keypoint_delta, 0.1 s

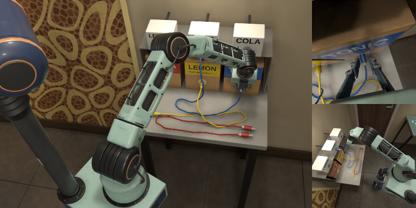R 271 1064 987, 9 91 40, 98 0 -22, 32. Base. Camera 1960, -8 75 65, 99 10 0

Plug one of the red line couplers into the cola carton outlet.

R500500500496501502504501500 B500500500
